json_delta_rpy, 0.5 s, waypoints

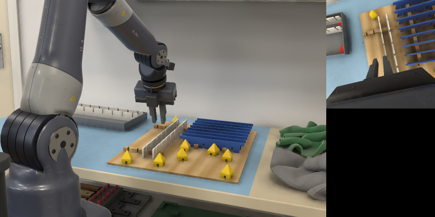R 518 -76 872, 42 4 -90, 8 -100 0, 16. Base. Camera -534 -448 1171, 92 31 -23, 33 -94 2

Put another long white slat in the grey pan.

{"arm": {"position": {"x": -7.9, "y": -15.8, "z": -22.4}, "rotation": {"roll": 0.0, "pitch": 0.2, "yaw": -4.3}}, "base": {"forward": -0.2, "left": 0.1, "turn_left": 0.0}}
